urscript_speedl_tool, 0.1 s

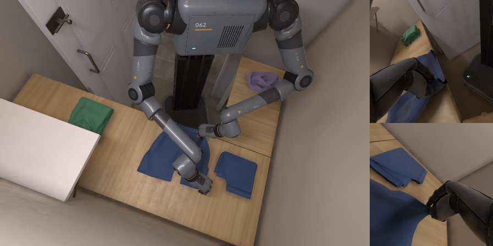R 160 991 34, 0 98 -18, 89 -8 -45, 0, tips 17 43 122, 24 57 124, 6 55 124, -13 52 121. L 188 1023 302, 5 100 -2, 98 -5 -19, 0, tips 17 -42 121, 24 -57 124, 6 -56 124, -13 -53 121. Base. Camera 1887, 8 94 33, 100 -8 0

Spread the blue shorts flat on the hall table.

speedl(in_tool([-0.033, -0.095, -0.078, -0.14, 0.03, 0.03]), a=5) # right
rq_move(255) # right
set_thumb([0.000, 0.021, -0.005]) # right
set_index([-0.005, -0.021, -0.006]) # right
set_middle([0.000, -0.015, -0.002]) # right
set_ring([0.000, 0.000, 0.000]) # right
speedl(in_tool([0.007, -0.063, -0.056, -0.12, -0.04, -0.01]), a=5) # left
rq_move(255) # left
set_thumb([0.000, 0.000, 0.000]) # left
set_index([0.000, 0.000, 0.000]) # left
set_middle([0.000, 0.000, 0.000]) # left
set_ring([0.000, 0.000, 0.000]) # left
set_base([0.000, 0.000, 0.00])
